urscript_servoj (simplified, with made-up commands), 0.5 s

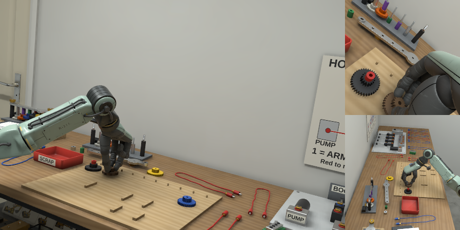R joints 38 21 100 26 -92 -37, 589 -268 42, 0 1 -100, 99 12 0, 14, tips 20 39 148, 31 73 149, 8 71 150, -13 51 67. Torso joints 641. Base. Camera -389 -1023 439, 86 48 -17, 50 -86 12
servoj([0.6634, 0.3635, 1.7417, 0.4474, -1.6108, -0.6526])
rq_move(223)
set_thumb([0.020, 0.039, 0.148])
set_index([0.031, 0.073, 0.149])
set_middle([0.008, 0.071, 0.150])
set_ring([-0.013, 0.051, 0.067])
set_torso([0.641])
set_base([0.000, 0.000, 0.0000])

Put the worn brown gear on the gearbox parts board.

servoj([0.6618, 0.3573, 1.7321, 0.4430, -1.5953, -0.6600])
rq_move(219)
set_thumb([0.020, 0.037, 0.148])
set_index([0.031, 0.074, 0.149])
set_middle([0.008, 0.072, 0.150])
set_base([0.000, 0.000, 0.0003])
